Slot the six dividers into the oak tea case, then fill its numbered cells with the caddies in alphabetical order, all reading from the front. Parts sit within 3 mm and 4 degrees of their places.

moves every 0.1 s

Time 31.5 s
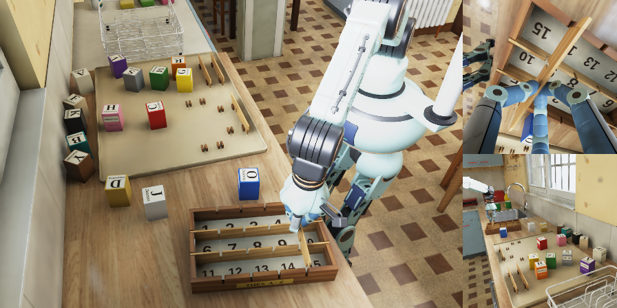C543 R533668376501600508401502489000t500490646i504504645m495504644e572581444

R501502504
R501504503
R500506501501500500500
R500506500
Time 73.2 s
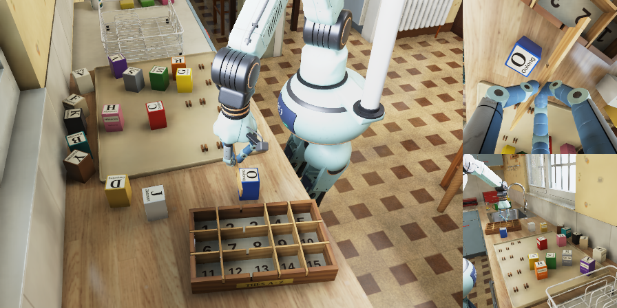C543 R499658415500600508401501487000t500491646i505505645m495505646e537556477

R509500435500502500500
R508501437500502499500
R507502439
R505507447499501500500
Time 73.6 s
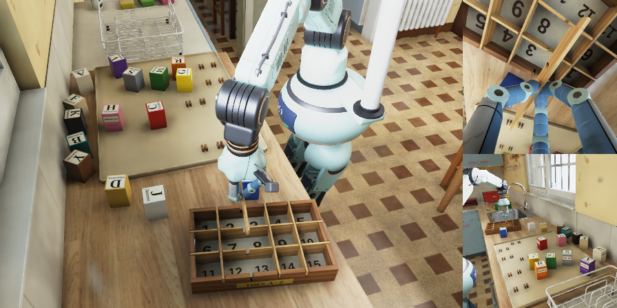C543 R503658388501600509401502490000t500491646i505505645m495505646e536573459

R505515458
R504521471
R501521485
R500516494
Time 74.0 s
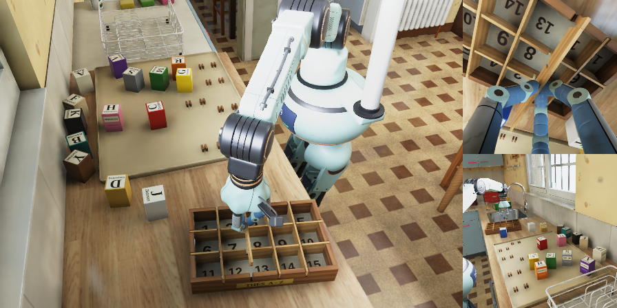C543 R505666375501600509400502490000t500491646i505505645m495505646e536589449

R500507498
hold
R500500500
hold
hold
